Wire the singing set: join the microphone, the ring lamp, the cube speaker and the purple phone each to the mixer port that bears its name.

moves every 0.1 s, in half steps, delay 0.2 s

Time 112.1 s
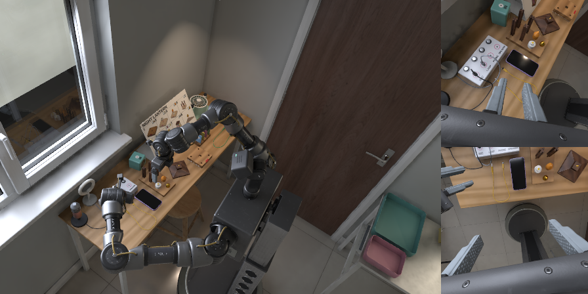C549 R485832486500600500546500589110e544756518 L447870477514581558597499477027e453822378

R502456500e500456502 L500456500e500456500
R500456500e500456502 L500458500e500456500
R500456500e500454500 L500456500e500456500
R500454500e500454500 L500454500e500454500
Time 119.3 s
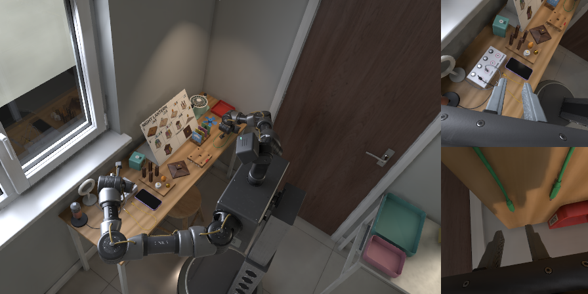C549 R595925661543561567416501554036e615844597 L447850477514581557597499477027e453801378

hold
hold
R500502498500500500492
R498506498502500500500
R497508497
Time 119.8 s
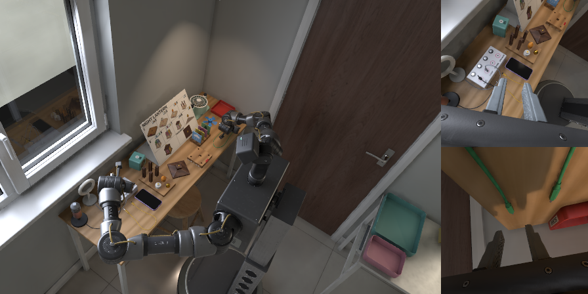C549 R594925661543561567415501553036e615844597 L447850477514581558597499477027e453801378

R497510497502498500500
R497512495
R497512495
R497512495500498500500
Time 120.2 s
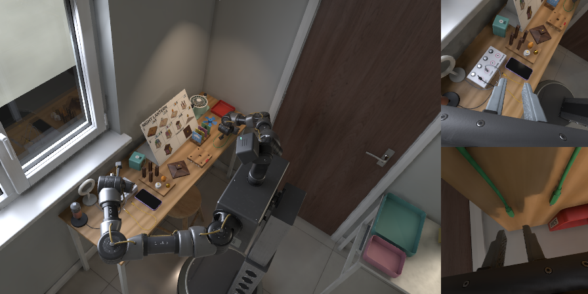C549 R594927660542560568415500553028e615845597 L447850477514581558597499477027e453801378

R497510495
R497510495502498498500
R497510497
R497512497
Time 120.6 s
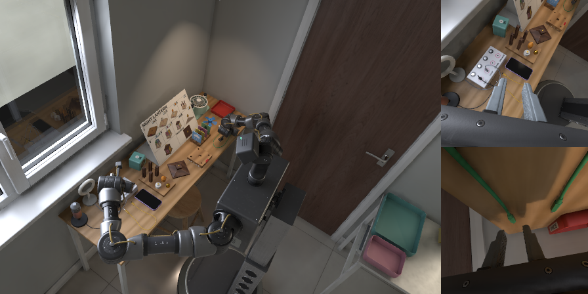C549 R593930659542560569415500552028e614846596 L447850477514581558597499477027e453801378

R497510497
R497510495502498500500
R499508496
R498506498
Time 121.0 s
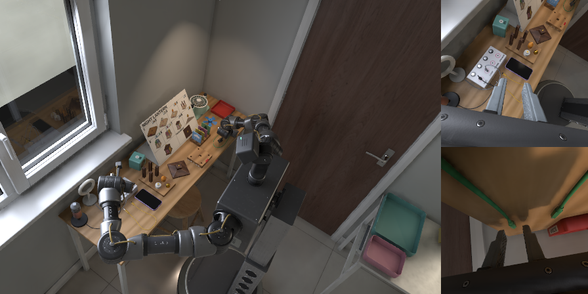C549 R593932659541559569414500551028e613847595 L447850477514581558597499477027e453801378

R500504500
R500504500
R500504500
hold
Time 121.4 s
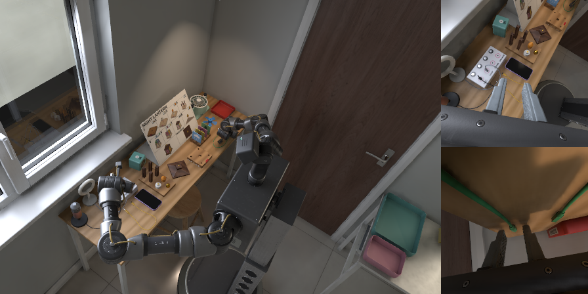C549 R593933658541559570414499551028e613848595 L447850477514581558597499477027e453801378

R500504500
R500504500
R500504500
R500500500
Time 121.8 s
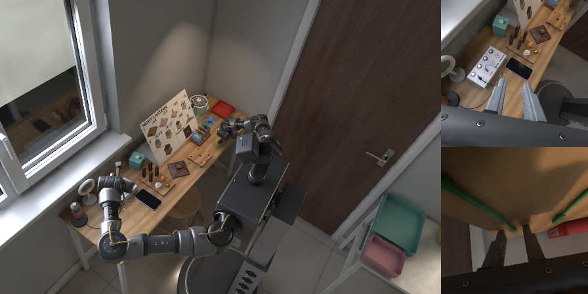C549 R592934658541559570414499551028e613848595 L447850477514581558597499477027e453801378

hold
hold
hold
hold
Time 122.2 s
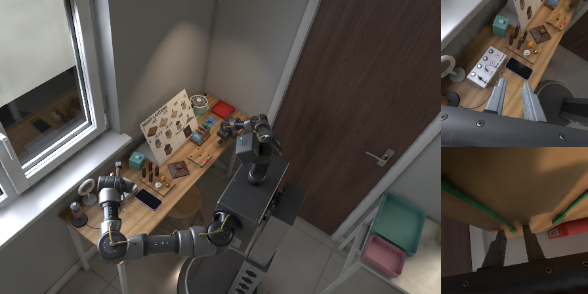C549 R592934658541559570414499551028e613848595 L447850477514581558597499477027e453801378

hold
R500500500500500500488
hold
R500498500
hold
R500498500500500500492
hold
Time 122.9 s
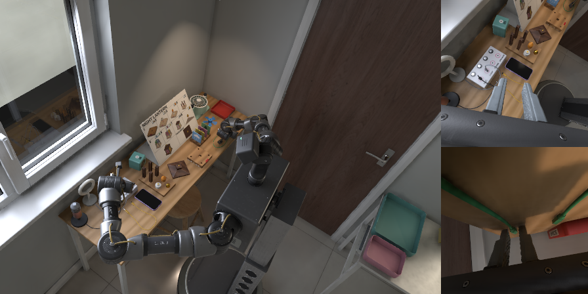C549 R592933658541559570414499551016e613848595 L447850477514581558597499477027e453801378

R500500500500500500495
R500500500500500500495
hold
hold
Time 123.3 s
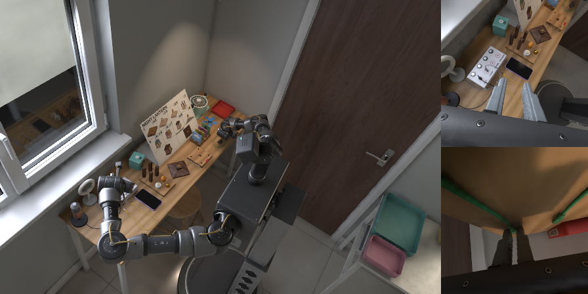C549 R592933658541559570414499551008e613848595 L447850477514581558597499477027e453801378

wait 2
R500484498500498500500
R499466496498496500500
R497446493498494500500
R496436491498492502500
R494430489498488502500
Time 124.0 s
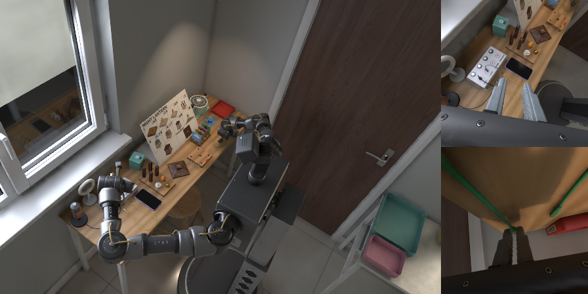C549 R592928658539559570413500549008e616845596 L447850477514581557597499477027e453801378

R495428487498486502500
R493430484498482502500
R492432482499478504500
R488432479499472504500
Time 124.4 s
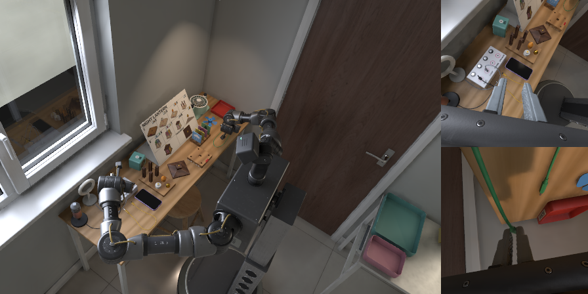C549 R591914655531561573408499540008e624837599 L447850477514581558597499477027e453801378

R485432476499470506500
R483432476499468506500
R483432474500468508500
R481432473500466508500
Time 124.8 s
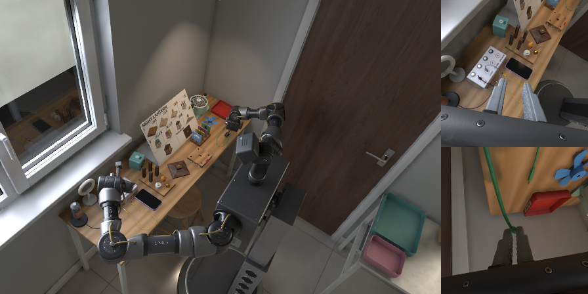C549 R588900650514562577402496521008e634824600 L447850477514581558597499477027e453801378

R481434473500468510500
R480432477500470510500
R480428481502472511500
R481426484502474511500
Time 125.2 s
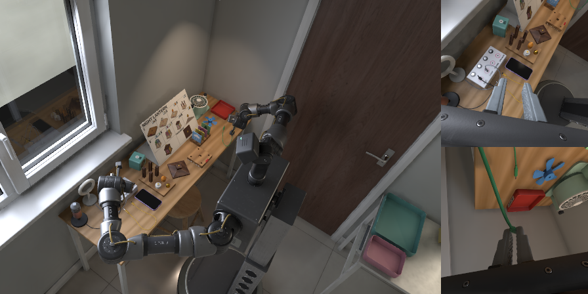C549 R584887646494562578400490500008e645807598 L447850477514581558597499477027e453801378

R481426486501478513500
R481426486501482513500
R481426486503484513500
R481428486503486515500
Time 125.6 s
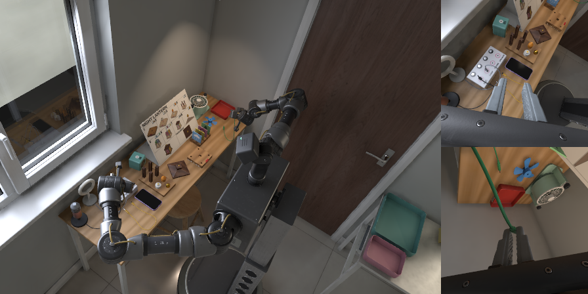C549 R580871642476559577403482484008e652792594 L447850477514581558597499477027e453801378

R480426488501488515500e529452471
R482426488499490514500
R482428488499490514500
R482428488499490516500
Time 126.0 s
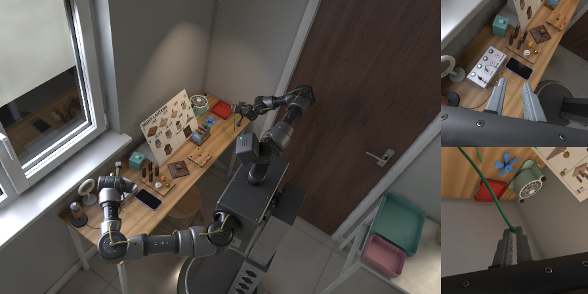C549 R577858640466556575406474477008e657782588 L447850477514581557597499477027e453801378

R480428488499490516500
R480428488497490516500
R478426487496490518500
R478426487494488517500
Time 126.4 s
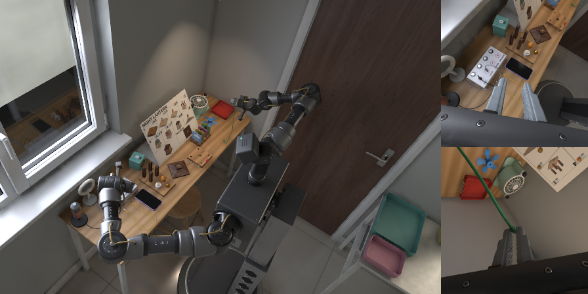C549 R573842637454553571412462471008e661775583 L447850477514581558597499477027e453801378

R478428487494488517500
R478430487494488517500
R478430487494488519500
R477428485492486519500
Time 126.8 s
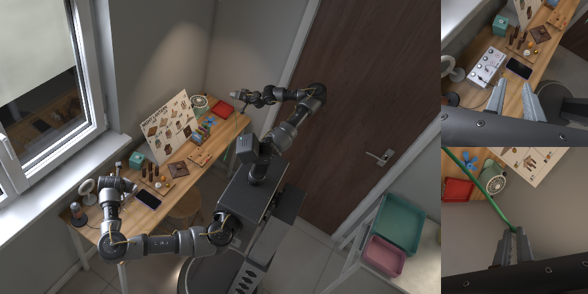C549 R569830635444550566419453466008e665769577 L447850477514581558597499477027e453801378

R475428484492486519500
R476432487492488517500
R480440489495488515500
R484454490496490511500
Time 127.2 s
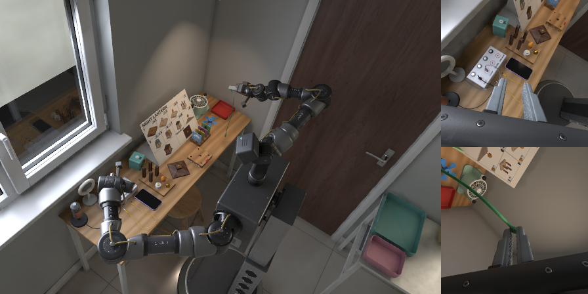C549 R564816632432545558428441462008e669766572 L447850477514581558597499477027e453801378

R489466494496494507500
R495482497
R498492500500500502500
hold
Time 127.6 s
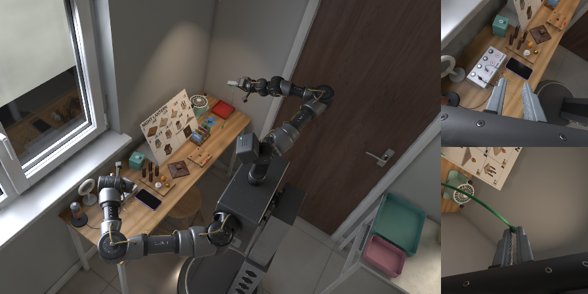C549 R562809631427543554434436461008e670766570 L447850477514581558597499477027e453801378

hold
hold
hold
hold
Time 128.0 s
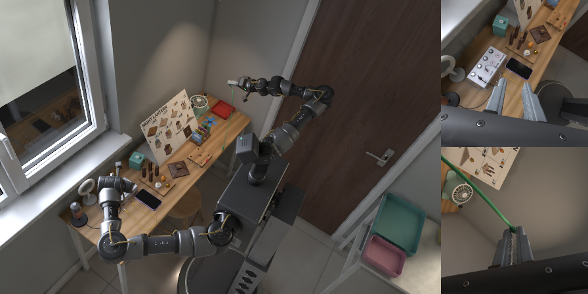C549 R562809631427542554434436461008e670766571 L447850477514581558597499477027e453801378

hold
hold
hold
hold
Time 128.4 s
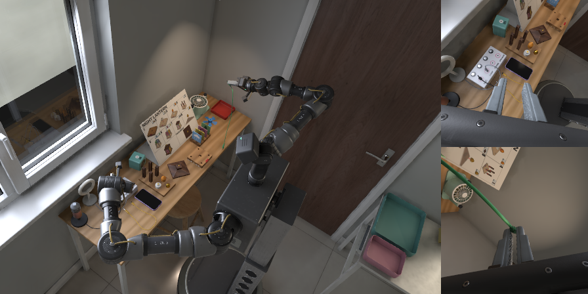C549 R562809631427542554434436461008e670766571 L447850477514581558597499477027e453801378

hold
hold
hold
hold
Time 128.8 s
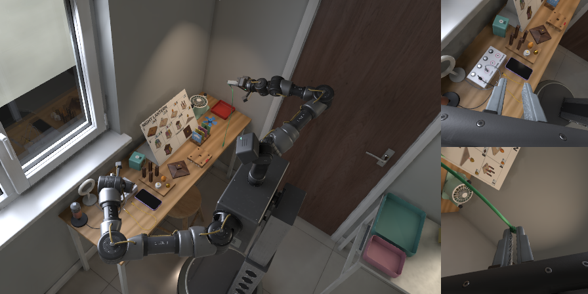C549 R562809631427542554434436461008e670766571 L447850477514581558597499477027e453801378

hold
hold
hold
hold
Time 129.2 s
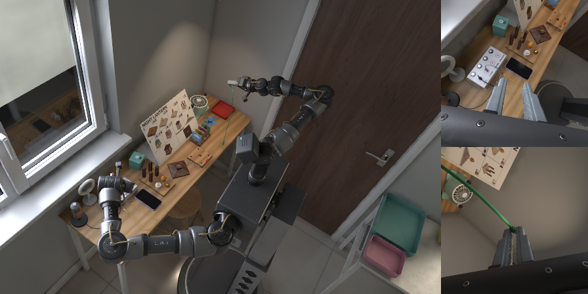C549 R562809631427542554434436461008e670766571 L447850477514581558597499477027e453801378

hold
hold
hold
hold
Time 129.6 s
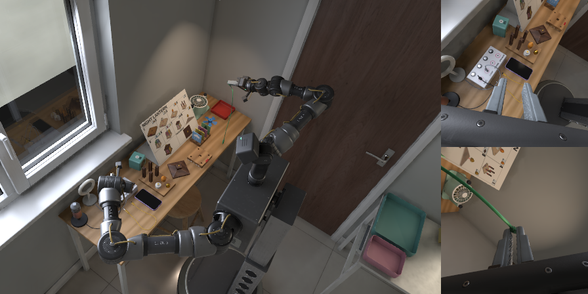C549 R562809631427542554434436461008e670766571 L447850477514581558597499477027e453801378

hold
hold
hold
hold
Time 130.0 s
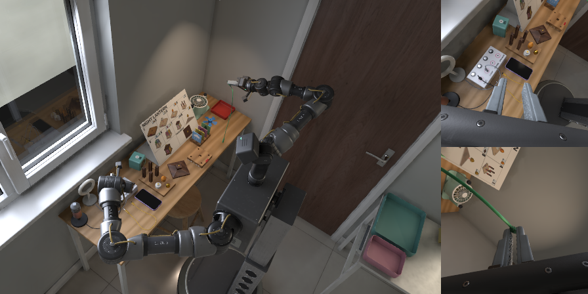C549 R562809631427542554434436461008e670766571 L447850477514581558597499477027e453801378

hold
hold
hold
hold
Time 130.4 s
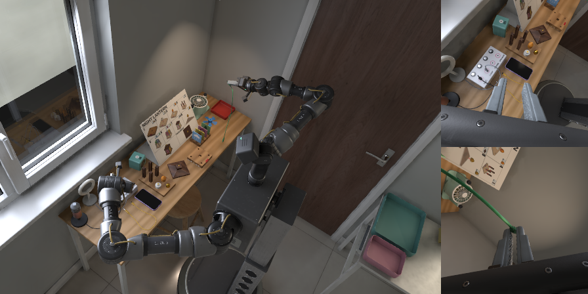C549 R562809631427542554434436461008e670766571 L447850477514581558597499477027e453801378

hold
hold
hold
hold
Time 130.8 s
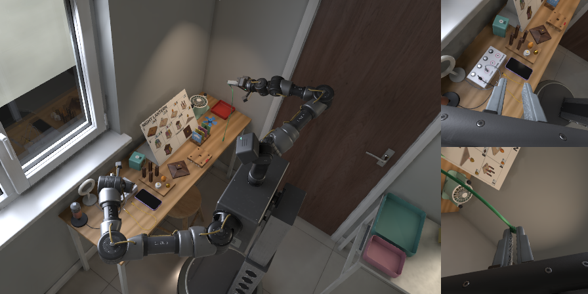C549 R562809631427542554434436461008e670766571 L447850477514581558597499477027e453801378

hold
hold
hold
hold
